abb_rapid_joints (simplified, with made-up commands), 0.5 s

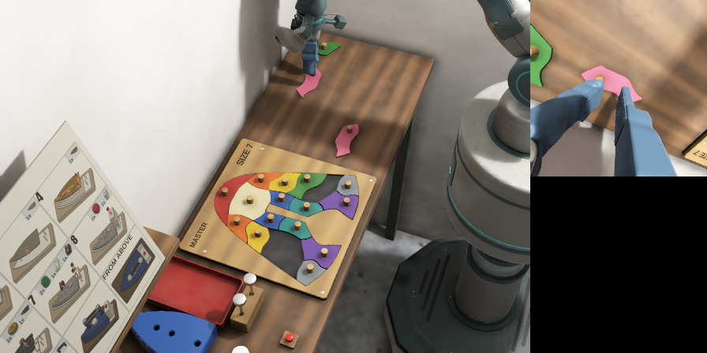R joints 10 40 103 5 38 -28, 567 -83 57, -2 6 -100, -24 97 6, 22. Torso joints 173. Camera 76 1197 1336, 28 -56 -78, -92 -39 -5
MoveAbsJ [10.2,40.1,103.3,4.9,38.0,-27.8], v10, fine, tool0;
g_MoveTo 21.7;
Set_torso [173.1];

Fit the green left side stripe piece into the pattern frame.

MoveAbsJ [20.0,43.7,95.8,4.3,41.6,-25.4], v300, fine, tool0;
